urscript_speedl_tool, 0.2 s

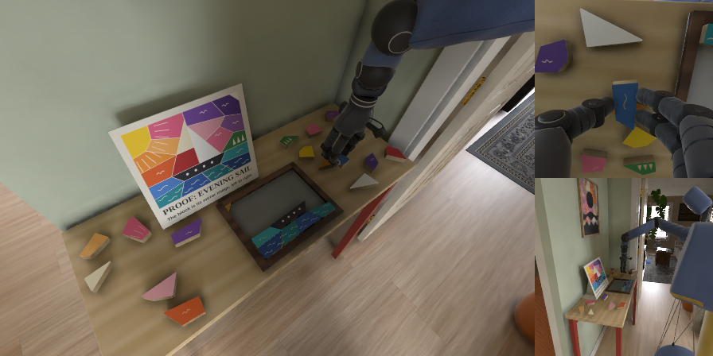R 250 555 519, 0 100 0, -81 0 -58, 25, tips 0 -22 177, 15 25 178, -15 25 178. Base. Camera 629, 5 80 60, 100 -7 0

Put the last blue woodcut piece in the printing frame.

speedl(in_tool([0.030, 0.067, 0.002, -0.03, -0.03, -0.71]), a=5)
rq_move(238)
set_thumb([0.000, 0.000, 0.000])
set_index([0.000, 0.000, 0.000])
set_middle([0.000, 0.000, 0.000])
set_base([0.000, 0.000, 0.00])
